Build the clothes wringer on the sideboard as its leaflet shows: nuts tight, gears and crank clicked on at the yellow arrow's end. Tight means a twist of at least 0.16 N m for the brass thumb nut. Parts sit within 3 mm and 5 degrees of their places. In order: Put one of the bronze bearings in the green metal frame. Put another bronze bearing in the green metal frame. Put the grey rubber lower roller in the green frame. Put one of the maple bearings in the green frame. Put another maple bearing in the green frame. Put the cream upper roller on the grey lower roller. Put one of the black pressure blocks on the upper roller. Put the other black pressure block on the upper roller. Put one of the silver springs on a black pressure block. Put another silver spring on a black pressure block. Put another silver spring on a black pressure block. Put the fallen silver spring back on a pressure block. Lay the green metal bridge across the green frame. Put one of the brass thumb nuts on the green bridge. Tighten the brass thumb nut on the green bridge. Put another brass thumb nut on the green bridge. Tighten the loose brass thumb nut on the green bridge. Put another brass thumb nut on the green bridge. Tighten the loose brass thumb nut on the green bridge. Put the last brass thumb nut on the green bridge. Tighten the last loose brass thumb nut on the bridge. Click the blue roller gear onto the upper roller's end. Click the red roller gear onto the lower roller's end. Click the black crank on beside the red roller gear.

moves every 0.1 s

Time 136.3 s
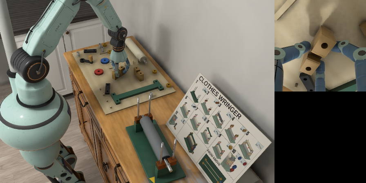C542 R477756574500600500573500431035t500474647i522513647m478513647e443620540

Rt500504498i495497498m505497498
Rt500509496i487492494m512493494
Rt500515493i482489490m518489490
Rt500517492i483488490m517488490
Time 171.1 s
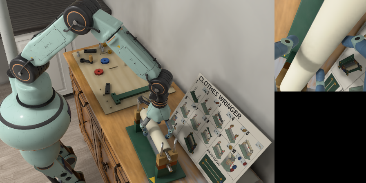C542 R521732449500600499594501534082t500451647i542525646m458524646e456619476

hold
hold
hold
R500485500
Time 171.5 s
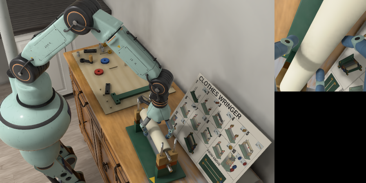C542 R521732449500600499594501534082t500451647i542525646m458524646e456619476

R500468500
R499452500
R498443501500499500500
R493446508500498500500
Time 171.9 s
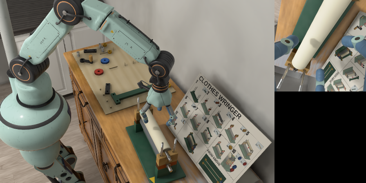C542 R521710450500600499594500535082t500451647i542525646m458524646e448612478

R487454518500496500500
R477473532499493501500
R469491543499490501500
R464501550499489501500
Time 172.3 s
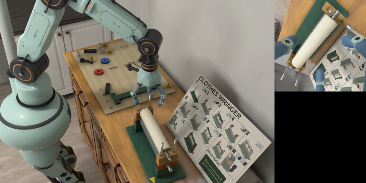C542 R510701465500600497589501546082t500451647i542525646m458524646e436602487

R461505552499489501500
R461507552499488501500
R462508551500488501500
R462508551500489501500
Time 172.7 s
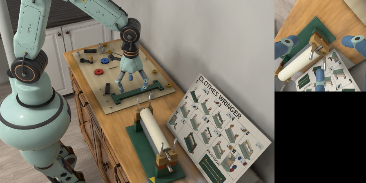C542 R493704487501600495580502560082t500451647i542525646m458524646e421595496

R462508551500489501500
R461507552500488501500
R461507552500488501500
R462508551499489501500
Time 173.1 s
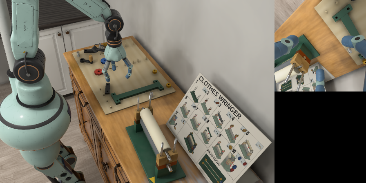C542 R476707510501600493568504573082t500451647i542525646m458524646e408592500

R463510551500489501500i501500500m499501500
R464512553500488502500
R467513555500488502500t500498500i502501500m498501500
R470515557500488502500
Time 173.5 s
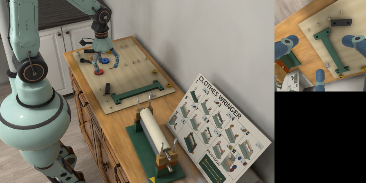C542 R461712533502600491554507584084t500450647i543525646m457525646e405592503

R472517558500489502500t500497500i503501500m498501500
R476518559500489502500
R479519560500489502500t500497500i503502500m497502500
R480521561500489502500
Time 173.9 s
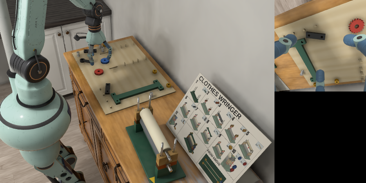C542 R451720558501599489539510592090t500447647i546526646m454526646e411595514

R481522561500489502500t500497500i503502500m497502500
R482522560500489502500
R483521560501489501500t500496500i503502500m497502500
R483521559501489501500t500497500
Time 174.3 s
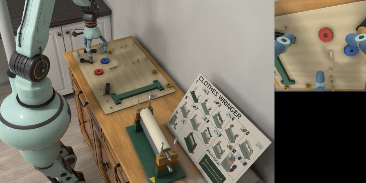C542 R443729584502599488523511597097t500444647i548528646m452528646e416603534

R483523558500489502500t500496500i503502500m497502500
R483524558500489502500
R483523558500489502500t500497500i503502500m497502500
R482522558500488502500
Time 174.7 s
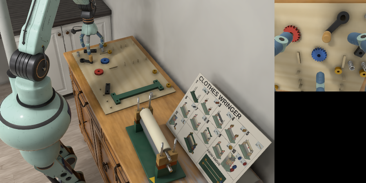C542 R436738608501599486506514599103t500440647i551530646m449530646e417615553

R482522556500489501500t500498500i503501500m497501500
R485525548500491501500m498501500
R489526538500493501500t500499500
R495523522501496501500
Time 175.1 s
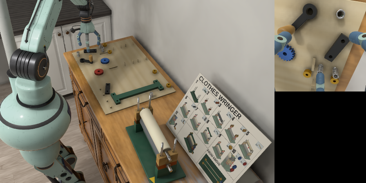C542 R430748627501599485493515599107t500439647i553531646m447531646e414631569

R498519509
R500511502
hold
hold
hold
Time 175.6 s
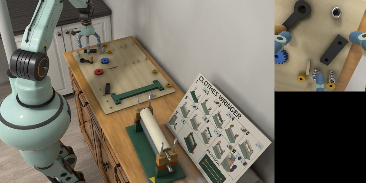C542 R430752628501599486493514599107t500438647i553531646m447531646e414634571

hold
R500510501
R501520503
R501520503
